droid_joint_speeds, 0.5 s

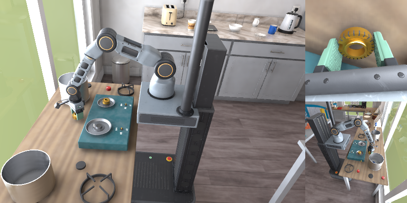R joints -4 61 90 0 29 -38, 543 36 32, 0 0 -100, 68 -73 0, 57. Torso joints 593. Base. Camera 128 1081 892, -2 -82 -57, -100 -3 8

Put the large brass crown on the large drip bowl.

[-0.19, -0.47, 0.49, -0.01, -0.03, 1.19, 0.53, 0.000, 0.000, 0.000, 0.000]
